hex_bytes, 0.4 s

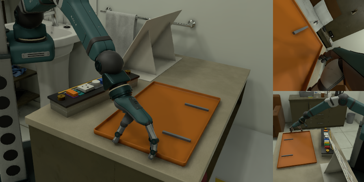R 21 456 612, -12 96 -27, 85 -4 -52, 96, tips 14 -12 123, 23 106 124, 6 106 126. Base. Camera 475, 3 43 90, 100 -6 0

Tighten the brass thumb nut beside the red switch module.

8A07EF7DB80D83180400080E7F6800800800800800800800800800800
